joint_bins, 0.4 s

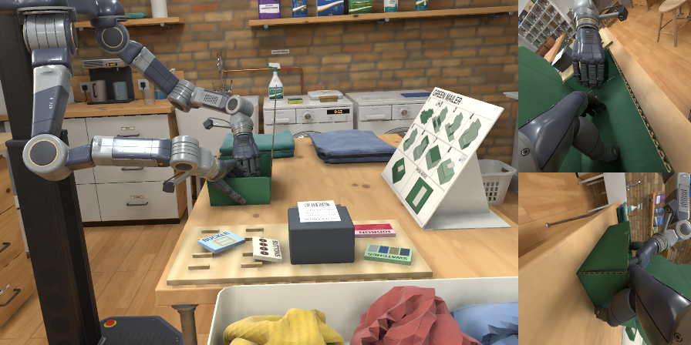R joints 74 28 -85 81 79 -53 -119, 505 -169 878, 63 10 -77, -6 99 8, 28, tips 14 24 125, 20 69 125, 4 65 125, -12 62 121, -28 64 110. L joints 18 47 -73 63 72 -56 -50, 497 -28 877, 1 0 -100, -16 99 -1, 75, tips 15 -2 124, 21 -91 125, 4 -92 125, -12 -92 121, -28 -94 108. Torso joints 694. Base. Camera 627 -1327 1283, -6 96 -28, 100 5 -5

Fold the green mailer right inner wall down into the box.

134 131 127 142 123 121 141 0 129 143 122 128 120 126 128 123 126 128 128 128 128 128 128 129 127 127 130 127 128 129 193 128 128 128 128 128 128 128 128 128 128 128 128 128 128 128 128 128 128 128
